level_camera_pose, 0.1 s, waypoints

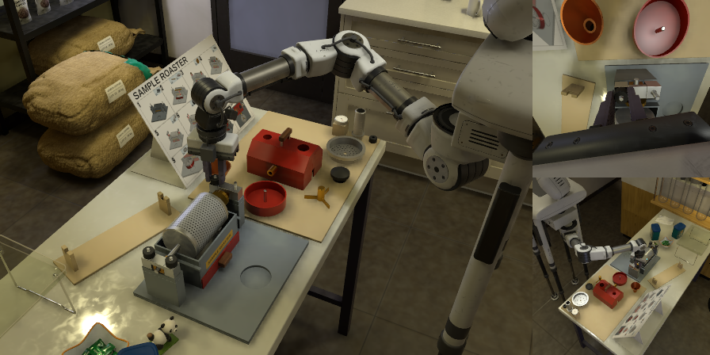R -125 803 1021, -1 100 0, 97 0 -25, 23. Base. Camera 947, 0 62 79, 100 0 0
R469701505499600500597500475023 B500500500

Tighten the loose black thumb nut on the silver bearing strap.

R469700505499600500597501475038
